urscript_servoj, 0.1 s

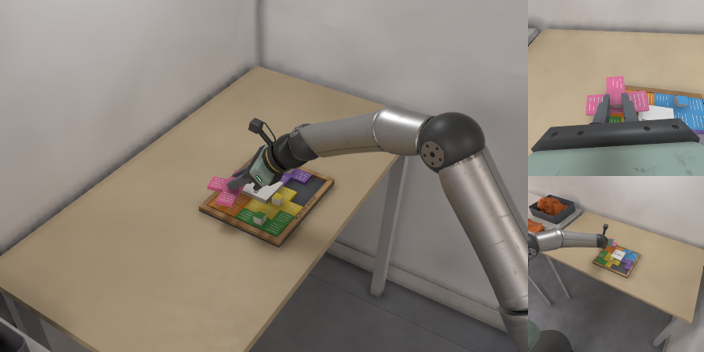R joints 20 40 3 84 61 25 98, 764 -143 101, 72 18 -67, 24 -97 0, 21. Torso joints 385. Base. Camera 130 688 965, 43 -64 -63, -83 -55 -1
servoj([0.3514, 0.6972, 0.0551, 1.4740, 1.0667, 0.4337, 1.7043])
rq_move(207)
set_torso([0.385])
set_base([0.000, 0.000, 0.0000])

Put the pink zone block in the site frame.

servoj([0.4354, 0.6500, 0.0718, 1.5609, 1.1137, 0.4163, 1.6346])
rq_move(255)
